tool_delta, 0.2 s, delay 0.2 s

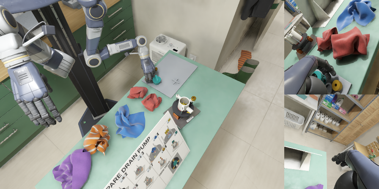R -297 439 284, 0 100 0, 44 0 -90, 96, tips 15 -12 123, 21 106 124, 4 106 125, -13 107 122, -28 104 102. L -38 928 777, 0 100 0, -33 0 94, 37, tips 15 -20 124, 24 -73 126, 6 -73 126, -10 -40 66, -21 -39 59. Base. Camera 966, -6 82 57, 100 7 0

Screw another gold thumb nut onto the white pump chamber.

R500500500 L500500515500500500499t500500500m500500500r500500499l500500500
